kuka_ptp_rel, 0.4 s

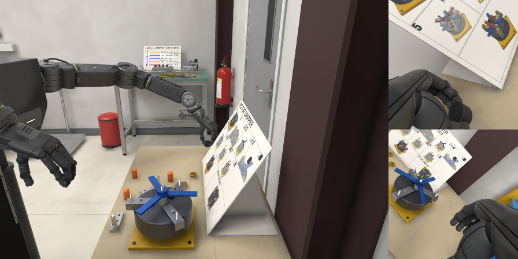R joints -46 108 59 130 86 -59 36, 442 -220 275, 0 0 -100, 91 42 0, 55, tips 12 5 105, 18 73 105, 3 73 105, -10 73 102, -23 75 91. L joints 79 62 -101 61 113 -34 -27, 602 466 57, 0 0 -100, -97 26 0, 23, tips 13 -17 105, 20 -53 105, 5 -53 106, -8 -34 51, -17 -33 46. Torso joints 731. Base. Camera 816 -560 542, -24 90 -38, 97 26 -1

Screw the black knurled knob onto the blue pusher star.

R: PTP_REL {A1 -0.22, A2 0.03, A3 -0.15, A4 -0.02, A5 -0.27, A6 0.23, A7 0.06}
R: GRIP(54.5)
L: PTP_REL {A1 12.09, A2 2.97, A3 -3.57, A4 14.59, A5 -13.54, A6 -5.66, A7 19.48}
L: GRIP(8.4)
L: SET_thumb({thumb_x 1.2, thumb_y -4.0, thumb_z -1.4})
L: SET_index({index_x -0.4, index_y 1.4, index_z -0.4})
L: SET_middle({middle_x -0.7, middle_y 1.3, middle_z -1.2})
L: SET_ring({ring_x -0.5, ring_y 0.1, ring_z -2.3})
L: SET_little({little_x -0.2, little_y 0.0, little_z -1.4})
SET_torso({t1 1.5})
